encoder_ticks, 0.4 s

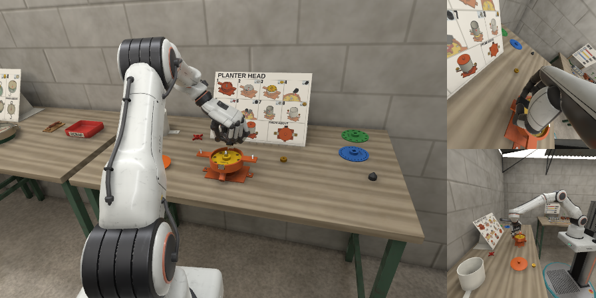R joints -6 45 71 -65 93 90, 720 -71 85, 0 -1 -100, -17 -99 1, 6, tips 25 46 154, 25 83 157, 9 63 89, -14 60 80, -31 60 72. Torso joints 524. Base. Camera -199 -204 627, 84 15 -52, 13 -99 -7
1982,2565,2858,1308,3109,3077,6,25,46,154,25,83,157,9,63,89,-14,60,80,-31,60,72,524,0,0,2048

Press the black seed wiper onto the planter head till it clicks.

1976,2574,2863,1290,3111,3085,0,26,59,149,29,69,149,9,63,90,-14,60,80,-30,59,72,524,0,0,2048
